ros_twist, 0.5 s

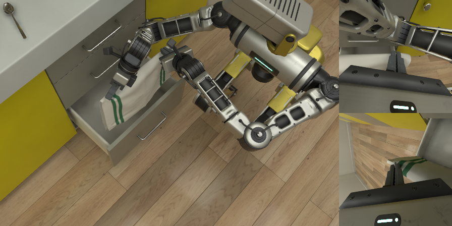R 530 -323 663, 66 -6 -75, -69 -44 -58, 2. L 263 -312 662, -23 -79 -57, -96 28 0, 2. Camera 829 137 1765, -33 -22 -92, -68 73 6

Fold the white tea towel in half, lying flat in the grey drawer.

right_twist: {linear: {x: -0.001, y: -0.014, z: 0.019}, angular: {x: 0.00, y: -0.01, z: 0.00}}
right_gripper: {position: 0.002}
left_twist: {linear: {x: 0.000, y: -0.010, z: 0.020}, angular: {x: -0.01, y: 0.00, z: 0.00}}
left_gripper: {position: 0.002}
